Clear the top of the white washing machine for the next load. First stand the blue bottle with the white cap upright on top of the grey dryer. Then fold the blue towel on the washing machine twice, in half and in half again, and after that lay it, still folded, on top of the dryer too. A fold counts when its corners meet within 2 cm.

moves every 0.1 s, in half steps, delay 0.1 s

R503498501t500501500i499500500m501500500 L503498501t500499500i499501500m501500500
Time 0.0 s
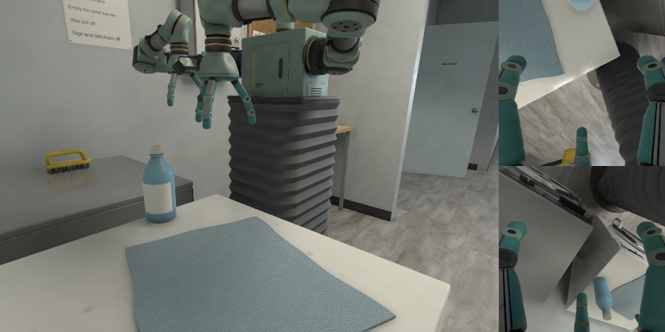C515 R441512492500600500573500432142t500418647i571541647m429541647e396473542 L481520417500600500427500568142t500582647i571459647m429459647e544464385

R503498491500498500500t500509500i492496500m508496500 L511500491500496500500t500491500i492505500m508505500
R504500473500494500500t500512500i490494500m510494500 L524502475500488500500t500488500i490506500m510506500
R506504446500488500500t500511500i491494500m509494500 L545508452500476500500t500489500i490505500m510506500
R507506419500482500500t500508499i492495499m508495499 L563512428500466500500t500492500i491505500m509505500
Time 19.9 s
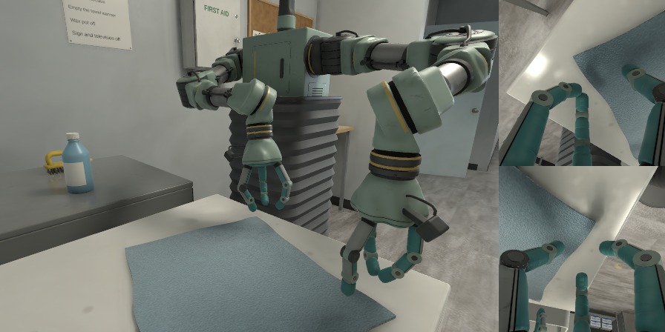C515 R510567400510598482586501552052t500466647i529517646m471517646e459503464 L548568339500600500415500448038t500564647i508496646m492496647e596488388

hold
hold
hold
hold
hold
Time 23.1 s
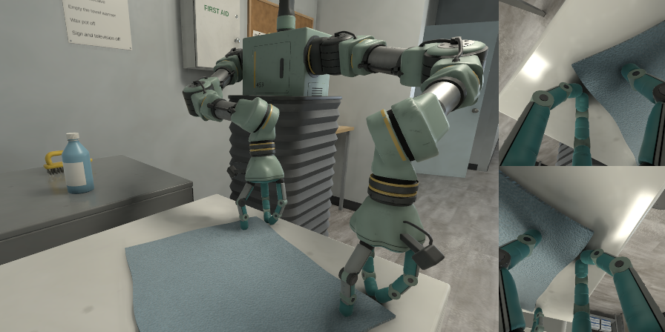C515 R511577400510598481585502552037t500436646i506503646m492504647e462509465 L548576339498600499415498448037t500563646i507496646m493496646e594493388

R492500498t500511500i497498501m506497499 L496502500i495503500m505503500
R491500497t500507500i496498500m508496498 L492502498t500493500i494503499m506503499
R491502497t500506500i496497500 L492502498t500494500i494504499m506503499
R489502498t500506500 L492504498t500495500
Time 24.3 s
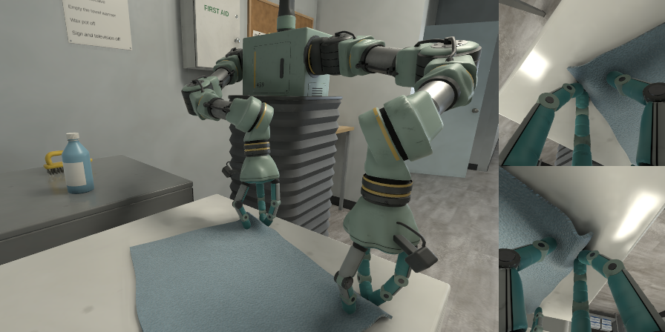C515 R508576398510598481585501552021t500457646i503501648m492502650e461508465 L545576337499600500415499448022t500543646i506497649m494497649e590493387

R487504499t500504500 L489506498t500495500
R489504498t500504500 L489506498t500495500
R489504498t500504500 L490506499t500495500
R488504496t500504500 L492506498498500501500t500495500
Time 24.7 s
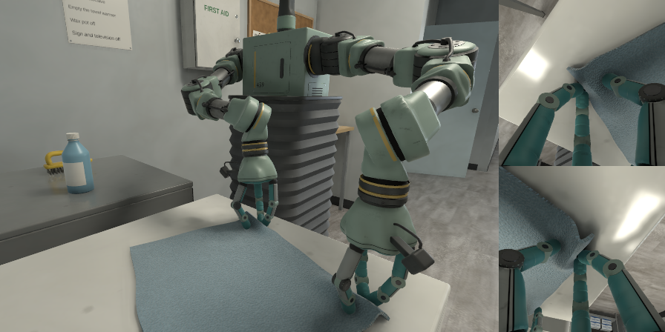C515 R507576397510598481585501552018t500462646i503501648m492502650e461508465 L544576336499600500415499448018t500537646i506497649m494497649e589493386

R486504497t500504500 L492506498t500495500
R486504497499502503500t500504500 L491506497t500495500
R486504497t500504500 L489506498t500495500
R488504496t500504501 L489506498t500495500
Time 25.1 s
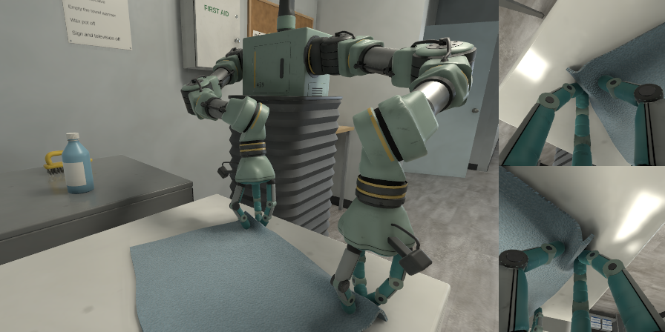C515 R506576396510598481585501552015t500466646i503501648m492502650e461508465 L543576336499600499415499448014t500532646i506497649m494497649e588494386

R488502496t500504501 L489506498t500495500
R486502497t500504500 L491506497t500495500
R486504497t500505500 L491506497t500495500
R489504498t500505500 L492506498t500495500
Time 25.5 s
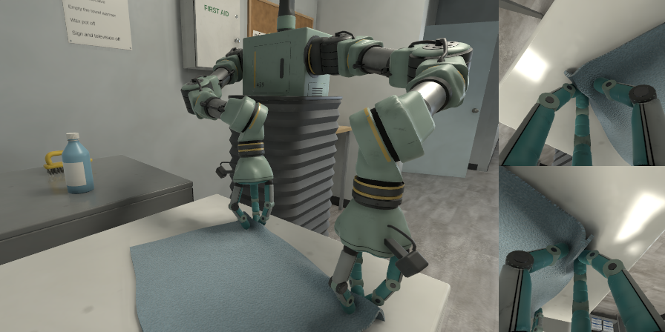C515 R504576395509598481586502552010t500473646i504501648m492502650e461508465 L541576335499600499415498448010t500525646i506497649m494497649e586494386

R489504498t500504500 L492506498t500496500
R489504498t500505500 L492506498t500496500
Rt500505500 L493506500t500495500
Rt500505500
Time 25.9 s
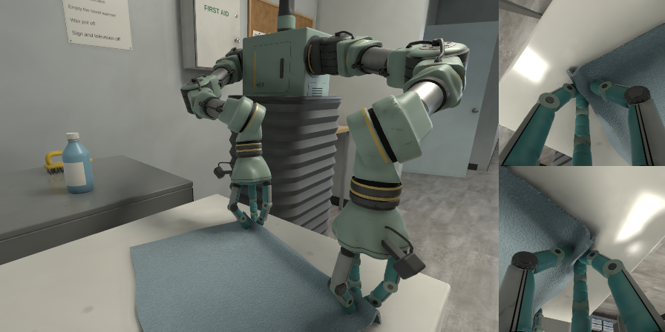C515 R503576395509598481586502552007t500477646i503501648m492502650e461507465 L540576334499600499415498448006t500521646i505497649m494498649e584494385

R494504502t500505500 Lt500495500
Rt500506500 Lt500495500
Rt500506498i490494494m515493492 Lt500494500
R497504502t500518491i476486481m529485479 Lt500488494i481512487m519511487
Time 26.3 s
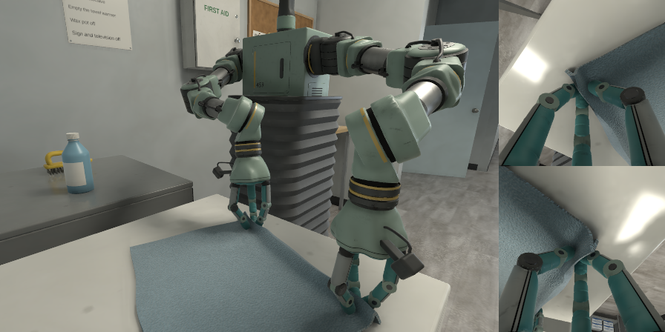C515 R503576394509598481586502552006t500481647i503502648m492503650e461507465 L539576334499600499415498448005t500518647i506496649m494497649e584494385

Rt500528483i465479466m540479463 Lt500478487i468519473m532518473
Rt500530481i463479460m542478457 Lt500470479i460524458m540523458
Ri463479461m542479458 Lt500470480m540522459
Rt500528482 Lt500471481m539521460
L500504504i461522460
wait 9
R501486516502498499500 L509488521502498499500
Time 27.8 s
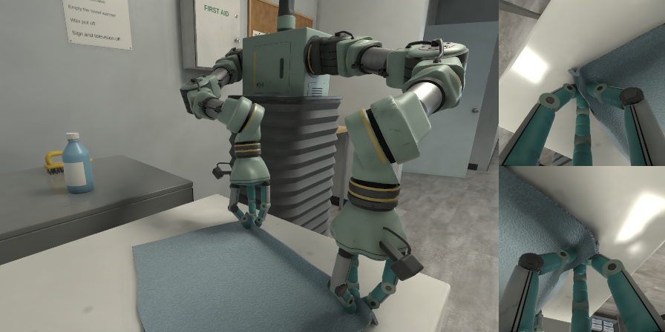C515 R503576394509598481586502552001t500484646i503501647m493500649e461507465 L539576334499600499415498448001t500515646i505498648m495499648e584494385

R504468528502494499500 L518470539502494499500
R510446546501492497500 L532448560502492499500
R516432558501488497500t500525484i466481466m539481463 L540430577502488499500
R518430569501486497500t500520489i471484475m534484472 L546428589502486499500
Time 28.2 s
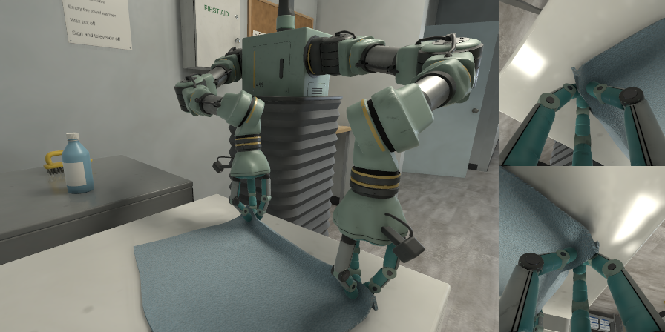C515 R503572398510598482584501554001t500484646i502501647m493500649e457506466 L542572339499600499416499445001t500515646i505498648m496499648e590492386

R522434574502484499500t500514493i478488483m528488481 L549432597502484499500
R520442575502484499500t500513494i480489485m526489483 L551442601502484499500
R520450575502482499500 L552450602502484499500
R521458577502484499500m526489482 L554456606502484499500
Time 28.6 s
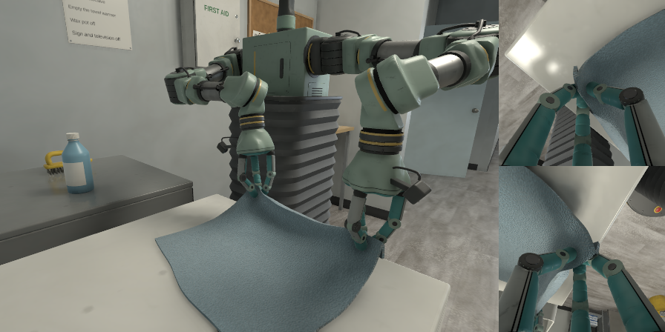C515 R507561410513598483579501561002t500483646i502501647m493500650e448501468 L550561354500600499421499438000t500515646i505498648m495499648e606485391

R522460579500482500500 L555460607502484499500
R522462581501484502500 L553460608502482499500
R522462579501484502500e481488508 L551462605500482500500
R518468569502486499500 L544466590500486500500
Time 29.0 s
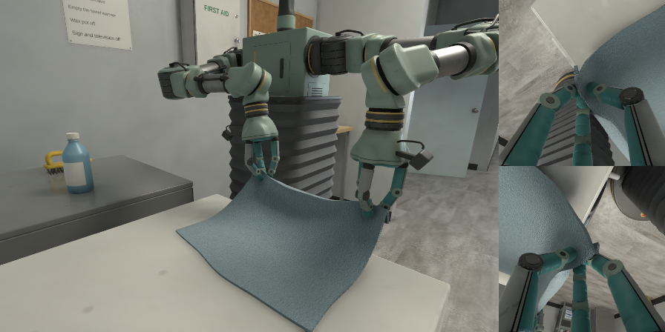C515 R510555422514598484573501569002t500483646i502501647m492500650e443497469 L558555371500600500427500431000t500515646i505498648m495499648e619481399

R513474553502488499500 L535474573500488500500
R507484533 L522482545
R504490517 L511490524
hold
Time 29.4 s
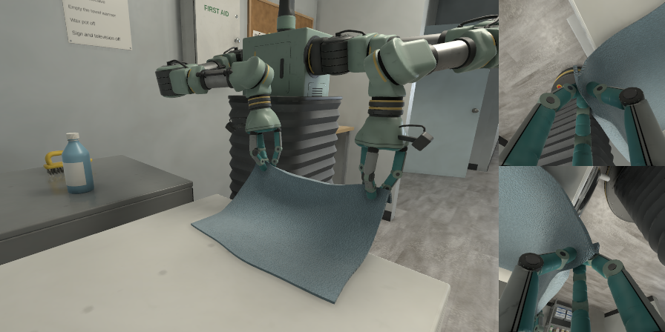C515 R512552430515598485569500573002t500483646i502501647m492500650e441496470 L563552382500600499432499427000t500515646i504498648m495500648e628478406

L500496504503500501500
hold
L500496504
hold
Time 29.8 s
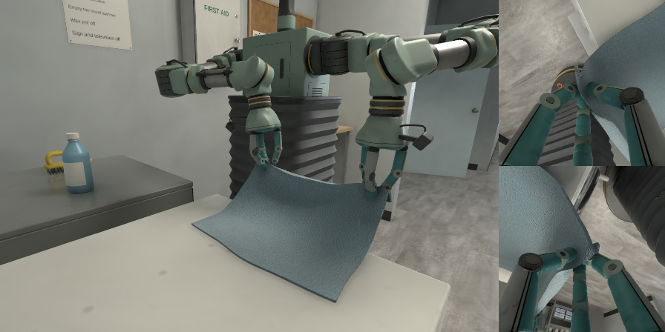C515 R512551430515598486568500573002t500483646i502501647m492500650e441496470 L564551382500600500432500427000t500515646i504498648m495500648e629478406

hold
hold
hold
hold
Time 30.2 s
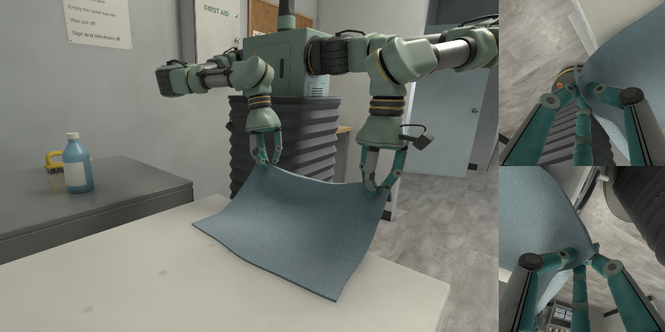C515 R512551430515598486568500573002t500483646i502501647m492500650e441496470 L564551383500600500432500427000t500515646i504498648m495500648e629478406

hold
hold
hold
hold
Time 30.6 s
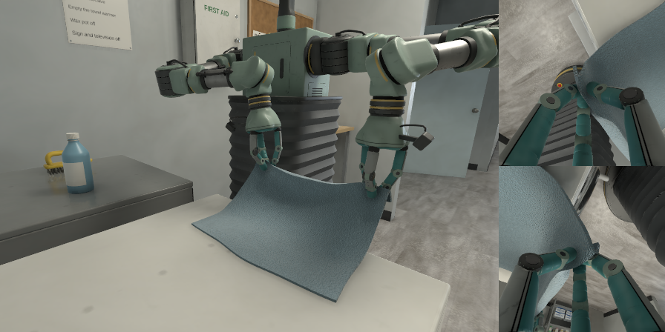C515 R512551430515598486568500573002t500483646i502501647m492500650e441496470 L564551383500600500432500427000t500515646i504499648m495500648e629478406

hold
hold
hold
hold
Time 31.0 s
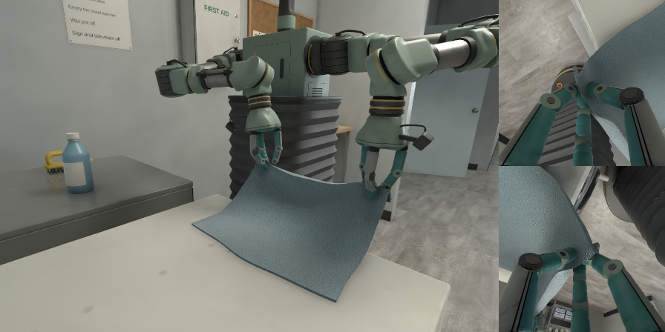C515 R512551430515598486568500573002t500483646i502501647m492500650e441496470 L564551383500600500432500427000t500515646i504499648m495500648e629478406

hold
hold
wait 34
R481496489500498496500 L485496484501500497500
R460496471501496490500 L468496466506500494500
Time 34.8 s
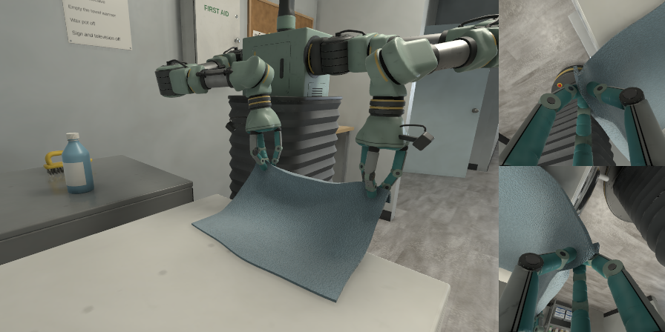C515 R512551430515598486568500573002t500483646i502501647m492500650e441496470 L564551383500600500432500427000t500515646i503499648m494501648e629478406

R431498449504494483500 L443498442510498489500
R414502434506492477500 L429504427515498486500e389526424
R409512426515490471500 L424512423522498479500e364524419
R416520428523490469500 L429520427528500473500
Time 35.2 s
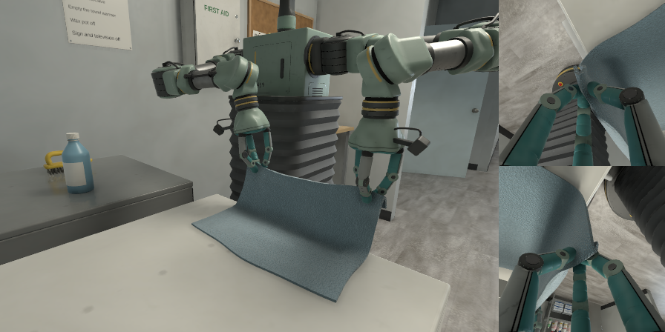C515 R506551425521597488567495575002t500483646i502501647m492500650e436497474 L559552376503600504432505426000t500515646i503499648m494501648e618481398

R430528436528488470500t500515493i478487483m528488480 L440528437531500470500
R442534444529488472500t500518491i474486479m531486476 L451532446528500470500
R451538451522490479500t500520489i471484475m534484472 L455538453528500473500
R456544457510490489500t500523486i468482470m537482467 L457544456524500475500
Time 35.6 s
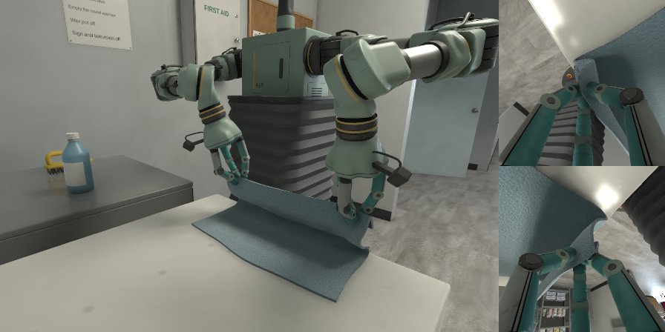C515 R492556412539592505558472576002t500484646i502501648m493500650e438498473 L547556364519596522435529429000t500515646i503498648m494500648e595484387

R457548459500490500500t500527483i464480464m541480460 L457550456523500476500
R460550464493490507500t500528482i463479461m542480457 L461550461520500480500
R466548470490492511500m542480458 L466546465515500483500
R475534480490494511500 L476532477510500489500
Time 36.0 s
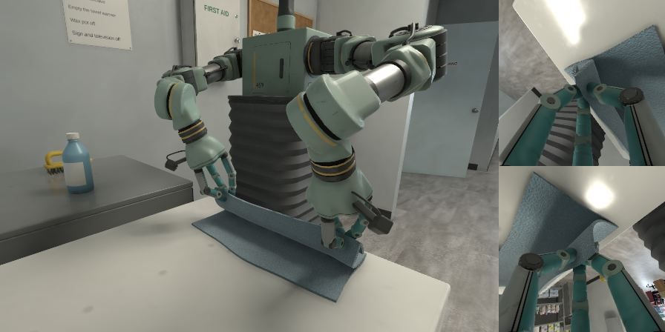C515 R486563405543590511553466578001t500485645i502501647m493500649e448499467 L541563357531589534440546435000t500515646i503498648m494500648e569489383

R487518492i464479462 L488516489
hold
L502498503
hold
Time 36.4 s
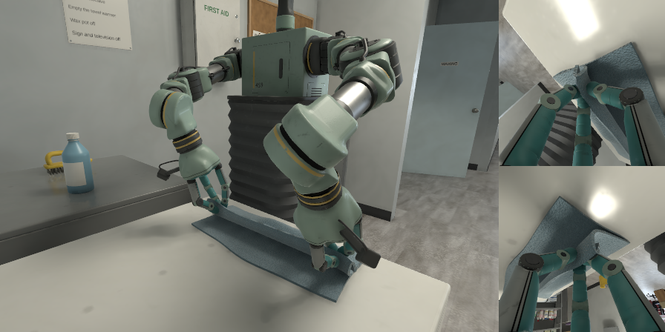C515 R482568400538592508552472581001t500485645i502501647m493500649e452500466 L537569353536584540443554438000t500515646i503498648m494500648e555494384

hold
Rt500526483i465480464m540481461 Lt500473482i464521463m539519462
Rt500514491i481489481m525490479 Lt500485491i479512481m523510480
Rt500495499i509506497m495507496 Lt500505499i508495496m494493496
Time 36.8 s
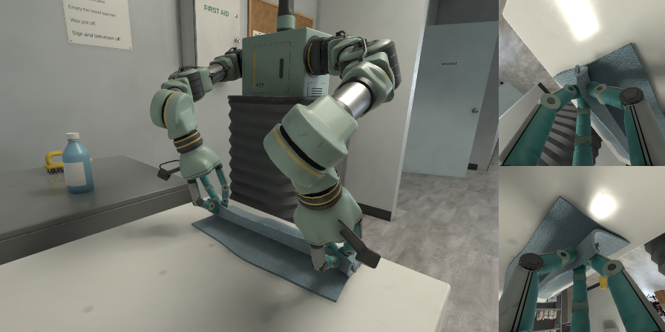C515 R482569400538592508552472581001t500484645i502501647m493500649e453500466 L537569353536584540443554438000t500515646i503498648m494500648e554494384

Rt500483501i526515500m478517498 Lt500517501i524486499m478484499
Rt500481502i529516500m477517498 Lt500519502i527485499m475483499
Rt500485502i525513501 Lt500516502i524487501m478486501
Rt500495501i510506500m492505500 Lt500505500i510495500m491494500
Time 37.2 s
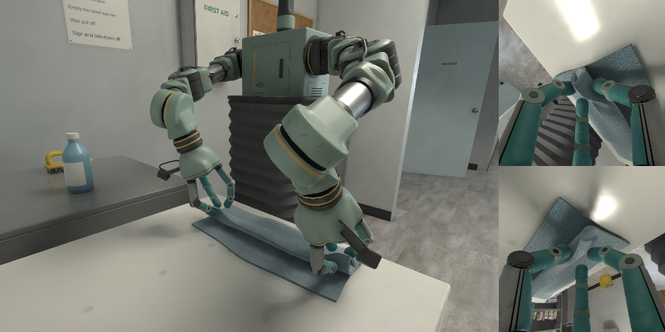C515 R482569400538592508552472581035t500471646i520512646m479512647e452500466 L537569352536584539443554438034t500529646i519488646m480489646e555494384

Ri502501500 Lm498499500
Rt500501500m501499500 Li499501501m501501500
Rt500501500m501499500 Lt500499500
Ri499499501
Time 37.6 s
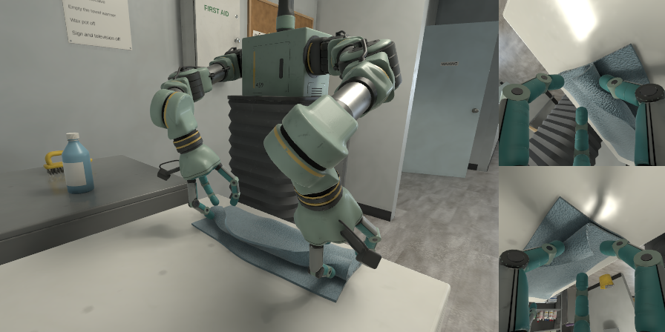C515 R482569400538592508552472581052t500466647i530517646m471517647e452500466 L537569353536584540443554438052t500534646i530483646m471483646e554494384

hold
hold
hold
hold
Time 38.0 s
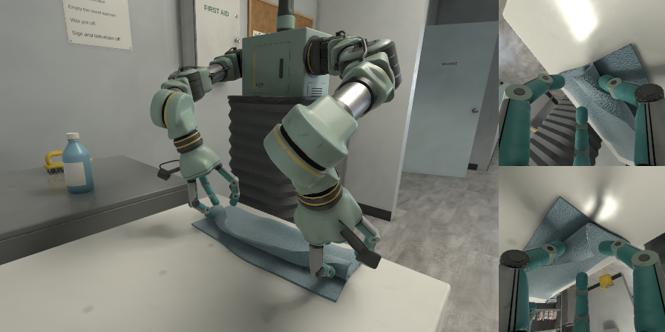C515 R482569400538592508552472581050t500467647i529516647m471517646e452500466 L537569353536584540443554438051t500533646i529483647m471483646e554494384

hold
hold
hold
hold
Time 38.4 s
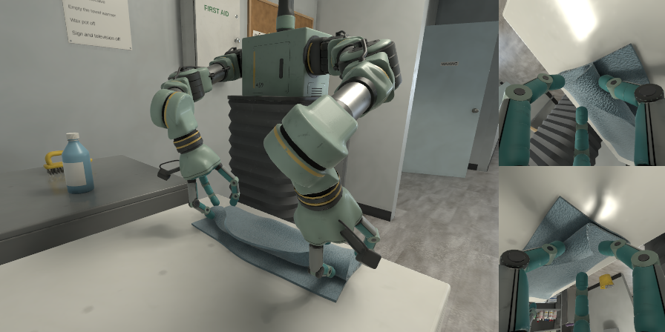C515 R482569400538592508552472581050t500467647i529516647m471517646e452500466 L537569353536584540443554438051t500533646i529483647m471483646e554494384

R498494504499500503500 L498496504
R496492500498500504500 L497494502497500502500
R492490498496500505500 L492494498495500503500
R486492493492502505500 L488494493493500507500
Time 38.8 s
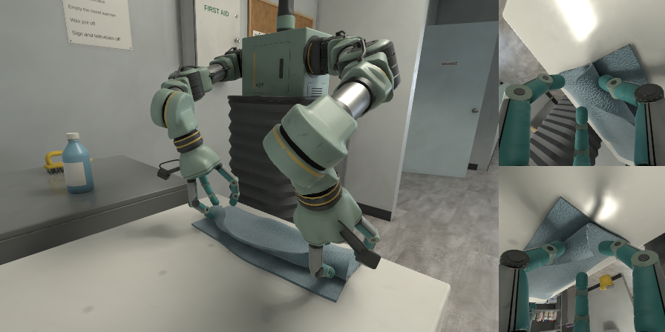C515 R482568400537593508552472581050t500467647i529516647m471517646e453499465 L537569352536585540443553438051t500533646i529483647m471483646e554494384

R480492484488502508500 L483494485489500509500
R474492479486504511500 L476492477487500513500
R471492474484504513500 L471492474484500515500
R468492473483504514500 L470490472482500516500
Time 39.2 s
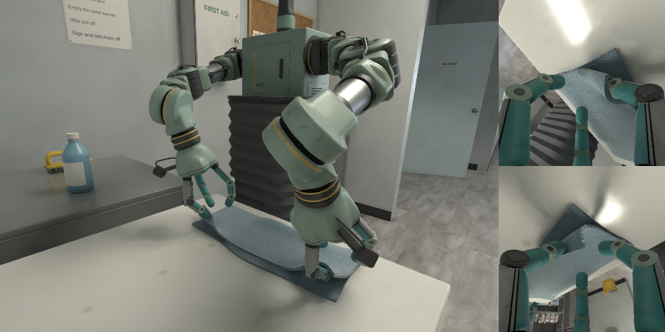C515 R480568398534594503553478582050t500467647i529516647m471517646e452498466 L535569350533587536441549435051t500533646i529483647m471483646e554493384

R468490473483504514500 L471488474482500516500
R469482475483504514500 L471480474482500516500
R472464475487506509500 L472464475486500511500
R474448479492508505500 L474448479489500509500
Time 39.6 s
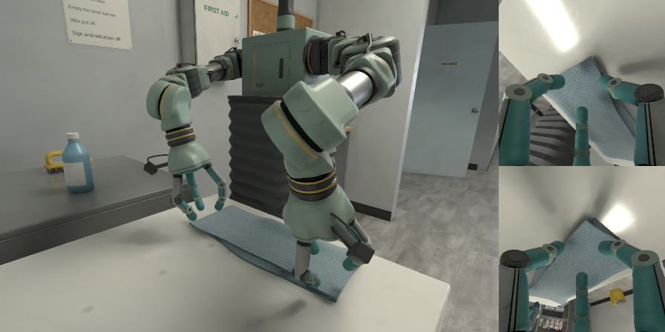C515 R474567392526596493557491582050t500467647i529516647m471517646e451497466 L529568344524593526437536431051t500533646i529483647m471483646e555492384

R479440483496508500500 L479440483
R486446490497506499500 L486446490
R492462495 L493462497
R497480502 L498478504498498501500
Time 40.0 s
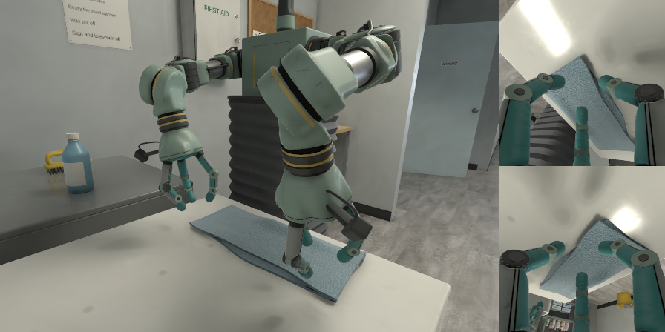C515 R470559387524596488560495580050t500467647i529516647m471517646e450492465 L525560339520595522436530430051t500533646i529483647m471483646e554488383

L500490504
hold
hold
hold
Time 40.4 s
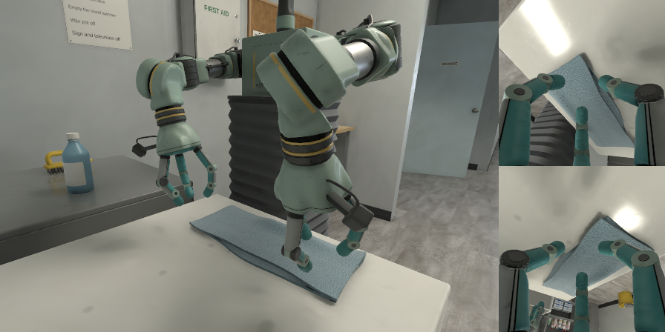C515 R469557387524596488560495580050t500467647i529516647m471517646e450491465 L525558339519596522436529429051t500533646i529483647m471483646e554486383

hold
L501496509
R501496509 L502496511
hold
hold
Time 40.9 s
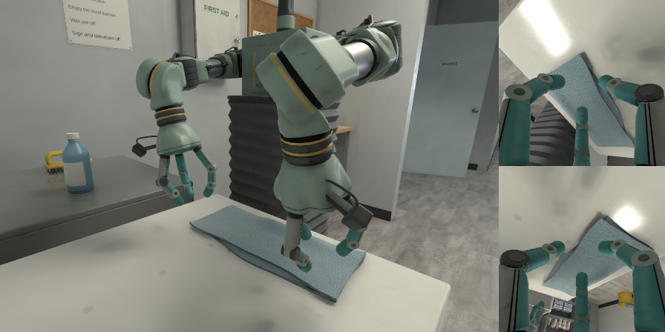C515 R469557387524596488560495580050t500467647i529516647m471517646e449491465 L525558339520596522436529429051t500533646i529483647m471483646e554486383

hold
R489492524500508500500t500502500i498499500m501499500 L495494518501508502500t500499500i498501500m501501500
R474488545503516501500t500505500i495497500m504498500 L488494529499516503500t500495500i495503500m504502500
R452482574504526502500t500505500 L477492546499526506500
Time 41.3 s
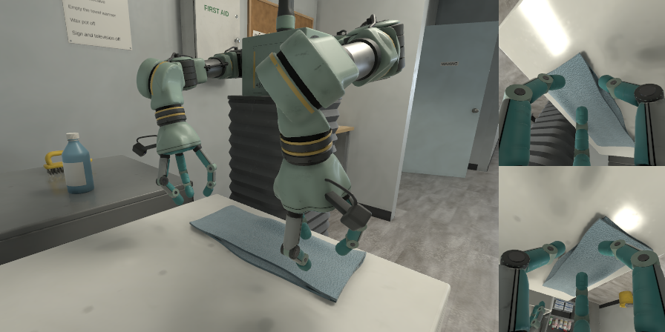C515 R469556388524596487562495578049t500468647i528516647m472516646e448491466 L524558340520596522435529430049t500533646i528484647m471484646e555486383

R438478595507534503500t500504500m504498500e392502572 L470490560498534508500t500495500i496502500m504502500
R429476611508540502500t500507498i491495497m508495498 L464490569499540510500t500497499i496502498m503502499
R426474617508542502500t500501500i499500500m502499500 L461490573499544510500t500490497i487507495m512507496
R424476618508544502500 L461492573501546509500t500498500i497502499m502501500
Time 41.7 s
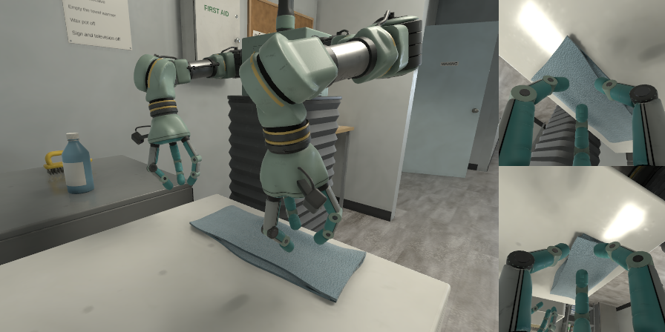C515 R460554400520597486574494567038t500473646i523513647m477514646e430491477 L520557347519597518423526441039t500527646i524486647m475486646e562485382

R422476619509544503500 L460494571499546510500t500494498i492505497m508504497
R422478619511544502500 L460496571499544510500t500505502i507496503m495497502
R422478619511544502500 L460498571499544510500m496498502
R421478618508544502500 L461498573501544509500
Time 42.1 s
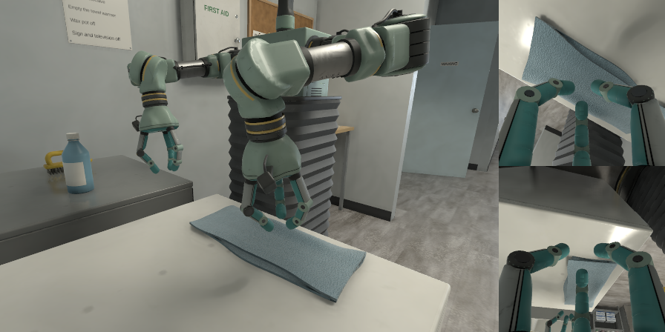C515 R445550421515598487589493544037t500473647i523513647m477513646e414489493 L512557359518598511408521466029t500524645i518489645m481488645e565484382

R421480618508544502500 L461500573501546509500i503498501
R421480618508544502500 L460502571500546512500
R421482618509544503500 L459504572500546512500
R421484618509544503500 L460504571500546512500
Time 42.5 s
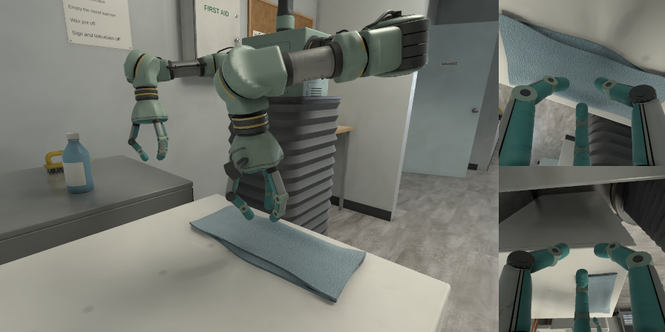C515 R432547439510599488598492520038t500473647i523513647m477513646e404487511 L506557370515599507402516490037t500527647i523487647m477487647e565484382

R422486619511544502500 L460506571499546510500
R421486618511544502500 L460508571499546510500
R421486618511544502500 L460510571499546510500
R421488618509544503500 L460512571501544509500
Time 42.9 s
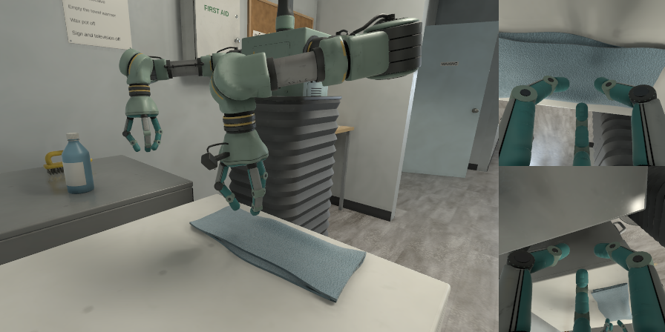C515 R419545458506599491600494495038t500473647i523513647m477513646e398485529 L499559381511599503402510516038t500527647i523487647m477487647e562485382

R421490618509546503500 L462512570501544509500
R422490619509546503500 L460514571499546510500e464524507
R421490618509544503500 L462516570499546510500
R424492614509542503500 L462516570500544512500
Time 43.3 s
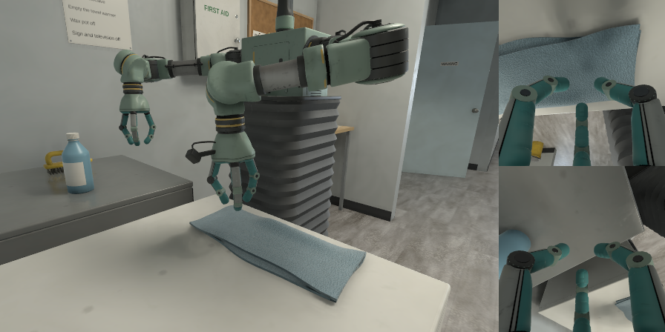C515 R407544475503600494596496473038t500473647i523513647m477513646e396483548 L493561391507600501407506537038t500527647i523487647m477487647e558487383

R429492608508540502500 L465516563499542510500
R442492587507534503500 L473512553501534509500
R457494566506526501500 L480510539500526507500
R476494540504516502500 L489506524500516504500
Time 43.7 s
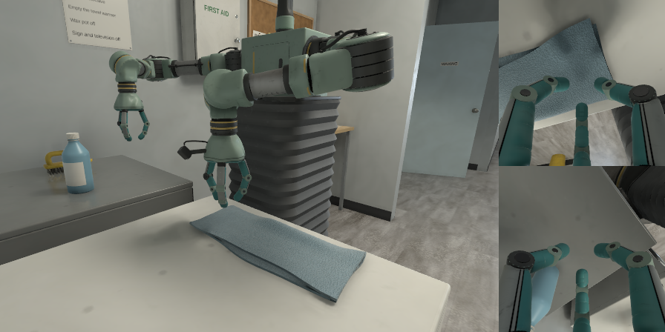C515 R395543492501600498587498452038t500473647i523513647m477513646e397481564 L486564401502600500419502558038t500527647i523487647m477487647e552491384

R489496519
hold
hold
hold
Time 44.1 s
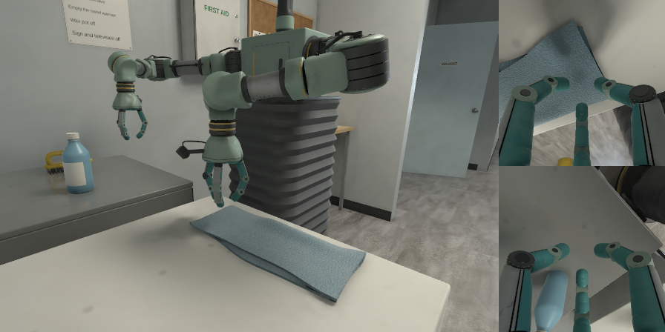C515 R391543497500600500584500446038t500473647i523513647m477513646e398481567 L484565404500600500423500564038t500527647i523487647m477487647e551492384

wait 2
R504498500
R507498496 L504498495
R506498494
L504498495
hold
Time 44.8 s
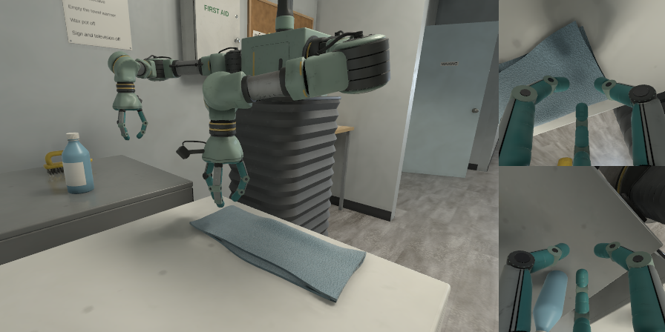C515 R391543496500600500584500446038t500473647i523513647m477513646e398481567 L485565403500600500423500564038t500527647i523487647m477487647e551492384

hold
hold
Lt500518500i492505502m508505502
Lt500521500
Lt500521500i492505501m508505501
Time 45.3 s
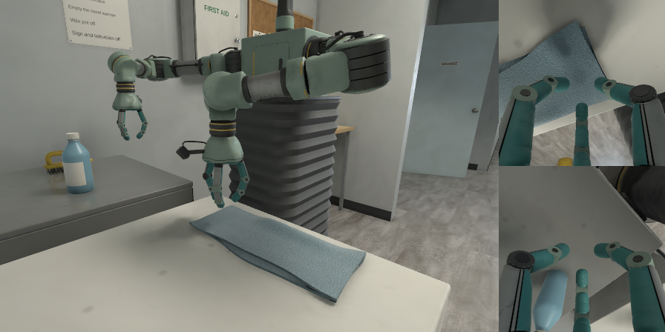C515 R391543496500600500584500446038t500473647i523513647m477513646e398481567 L485565403500600500423500563038t500527647i523487647m477487647e551491384

Lt500512499i489506498m511506498
Li490505498m510505498
Lt500503500m507504498
Li496502499
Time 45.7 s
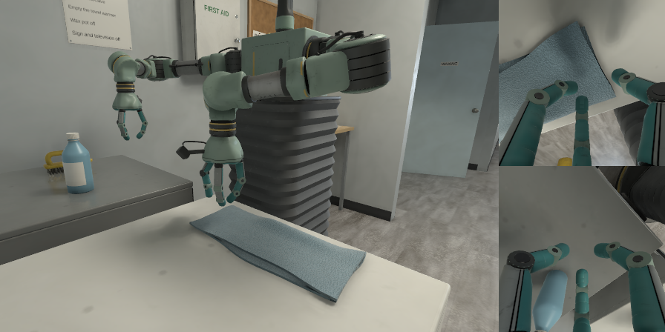C515 R391543496500600500584500446038t500473647i523513647m477513646e398481567 L485565403500600500423500563035t500551646i511494648m489494648e551491384

hold
hold
L501518502
L499536503
L499548503
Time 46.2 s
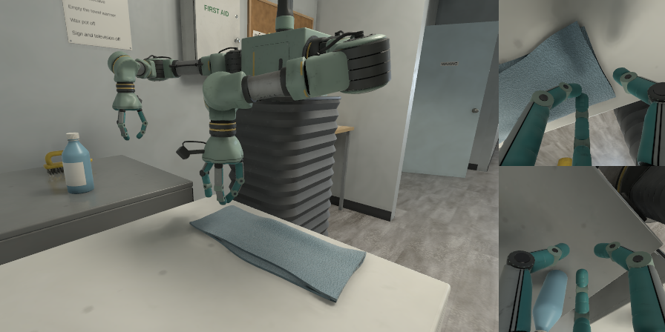C515 R391543496500600500584500446038t500473647i523513647m477513646e398481567 L485565403500600500423500563031t500553647i507495647m492496647e551492384

L499544503
L497536507
L490528511499502498500
L475518528
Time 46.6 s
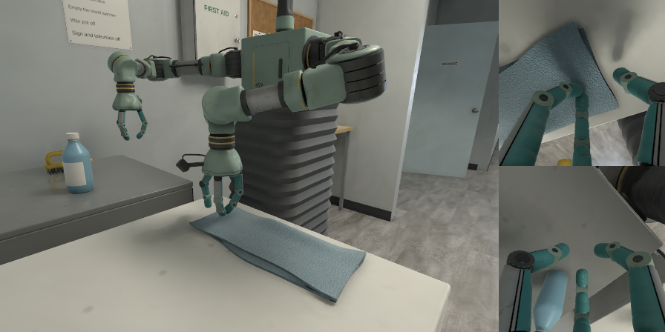C515 R391543496500600500584500446038t500473647i523513647m477513646e398481567 L484573403500600500423500563031t500553647i507495647m492496647e550496385

L458508542496504498500
L447502554495504496500i500501500
L440502558495506496500
L439502561495506496500
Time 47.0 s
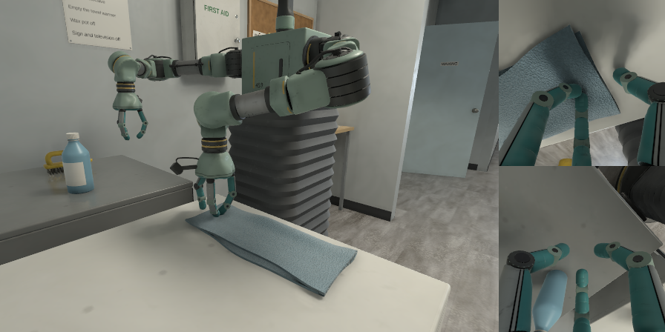C515 R392543496500600500584500446038t500473647i523513647m477513646e398481567 L478575408502600499424502565031t500553647i507495647m493495646e542498388

L439502561494506494500
L443500559492506491500
R504496500 L446500556489504486500
L450502551481504479500
